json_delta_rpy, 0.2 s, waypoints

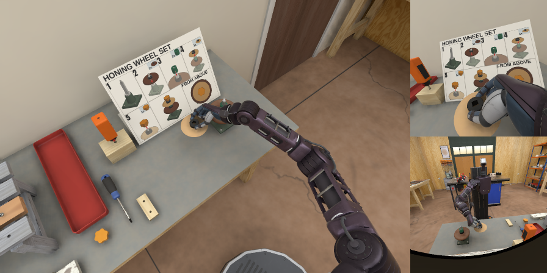R 634 -300 130, 39 70 -60, 87 -49 -1, 17, tips 12 19 104, 13 59 105, 5 38 53, -9 35 47, -18 35 43. Base. Camera 317 49 846, 30 -39 -87, -80 -60 -1

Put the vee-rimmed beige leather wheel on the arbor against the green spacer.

{"arm": {"position": {"x": -5.8, "y": -42.0, "z": 30.0}, "rotation": {"roll": 0.0, "pitch": 0.0, "yaw": -0.9}, "grip": 0.02, "thumb": {"thumb_x": 3.8, "thumb_y": 31.7, "thumb_z": -12.1}, "index": {"index_x": 4.3, "index_y": -30.9, "index_z": -13.1}, "middle": {"middle_x": 0.0, "middle_y": 0.0, "middle_z": -0.1}, "ring": {"ring_x": -0.2, "ring_y": 0.2, "ring_z": -0.2}, "little": {"little_x": 0.6, "little_y": -0.9, "little_z": 0.8}}, "base": {"forward": 0.4, "left": 0.5, "turn_left": 0.0}}
